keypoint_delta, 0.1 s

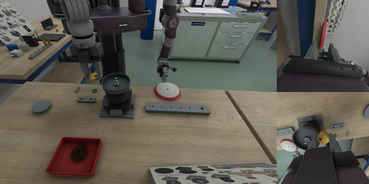R -170 295 412, 0 100 0, -100 0 5, 40. L 182 490 660, -5 0 -100, 0 -100 0, 40. Base. Camera 499, 1 68 73, 100 -2 0

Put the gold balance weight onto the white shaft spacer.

R535497511491500501511501500 L500500500 B500500500
